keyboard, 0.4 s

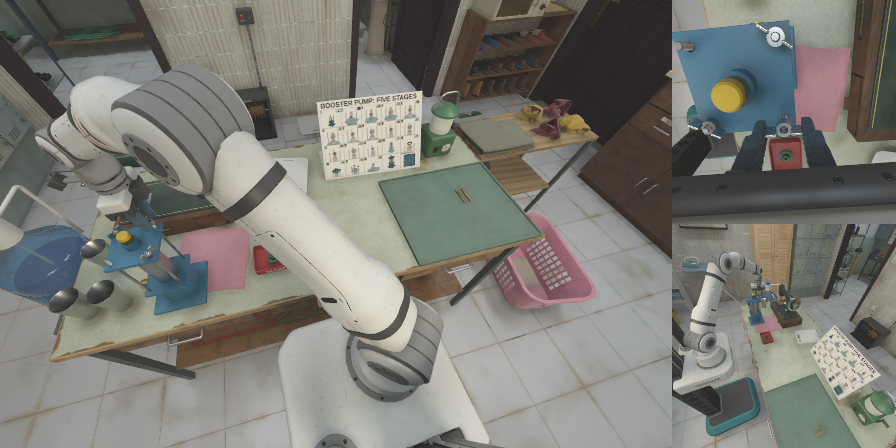R -454 512 381, 0 100 0, -26 0 97, 35. Base. Camera 801, 0 81 58, 100 0 0

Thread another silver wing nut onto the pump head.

> a1 f2 x10
